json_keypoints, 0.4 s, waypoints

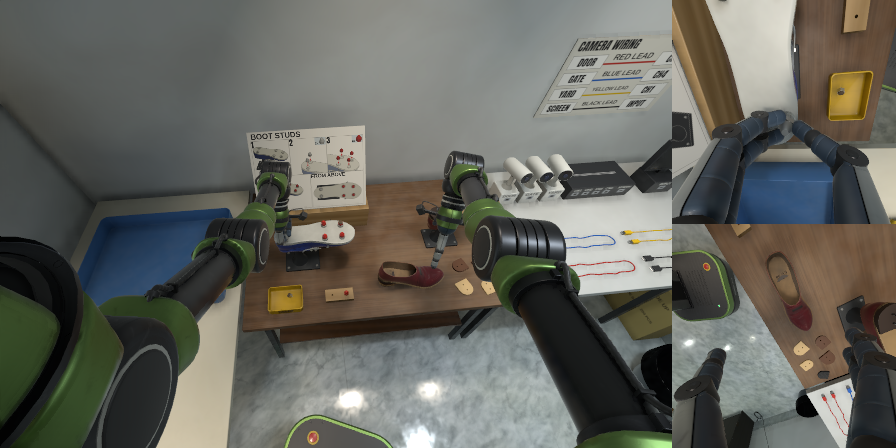R 672 -116 1065, 0 0 -100, 100 0 0, 126, tips 0 -75 146, 12 74 147, -12 74 147. L 630 353 967, 9 1 -100, -97 -21 -9, 6, tips 0 17 145, 12 -7 145, -12 -6 145. Base. Camera 106 22 1817, 58 17 -80, 28 -96 0
{"right": {"points": [672.1, -115.7, 1185.1, 598.8, -115.8, 1065.3, 744.9, -115.8, 1065.0], "thumb": [0.0, -74.8, 145.6], "index": [11.5, 73.6, 146.7], "middle": [-11.5, 73.6, 146.7]}, "left": {"points": [618.7, 351.4, 1086.3, 617.4, 350.1, 965.6, 642.6, 355.4, 968.1], "thumb": [0.0, 16.7, 145.0], "index": [11.5, -6.6, 145.4], "middle": [-11.5, -5.9, 145.4]}, "base": [0.0, 0.0, 0.000]}

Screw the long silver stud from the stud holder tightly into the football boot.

{"right": {"points": [673.2, -115.3, 1184.7, 599.7, -115.4, 1065.0, 745.8, -115.4, 1064.4]}, "left": {"points": [622.8, 359.7, 1085.9, 623.0, 359.2, 965.5, 636.1, 344.1, 967.2], "thumb": [0.0, 10.9, 143.2], "index": [11.5, -4.2, 144.6], "middle": [-11.5, -4.5, 144.9]}}
